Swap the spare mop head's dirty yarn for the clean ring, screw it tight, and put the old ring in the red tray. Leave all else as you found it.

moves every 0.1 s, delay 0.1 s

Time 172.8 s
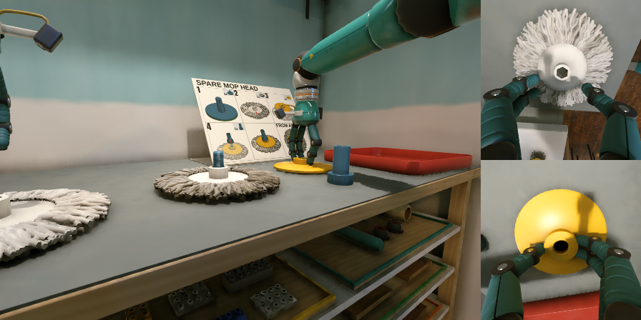C508 R542521403500600500475500597044t500468645i512529646m488529646e565458332 L429504310498600500555501417064t500541645i512460647m488460646e390460249

R500500500
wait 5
Rt500516496i500487497
Rt500508499i500494499m500494499
Rt500499500i500501500m500501500
Rt500498500i500502500m500502500
Rt500497500i500503500m500503500
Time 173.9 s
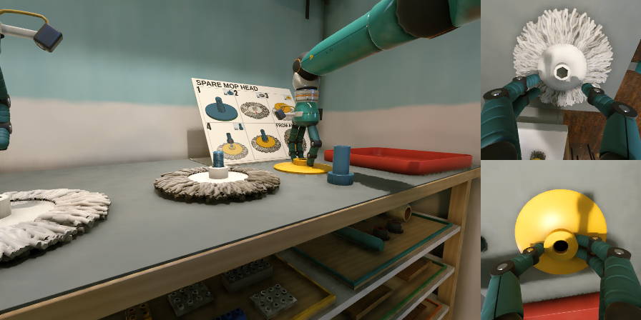C508 R542522404500600500475500597047t500466645i512531646m488530646e565458332 L429504310498600500555501417064t500541645i512460647m488460646e390460249

Rt500497500i500504500m500504500
Rt500494500i500507500m500508500
Rt500495500
hold
hold
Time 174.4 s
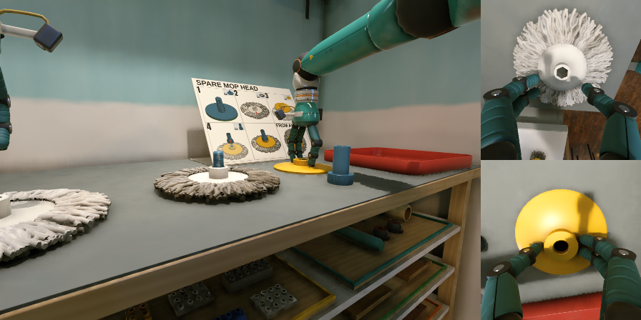C508 R542522404500600500475500597061t500460645i512538646m488539646e565458332 L429504310498600500555501417064t500541645i512460647m488460646e390460249

hold
hold
R500494499
R499486499
R499479499
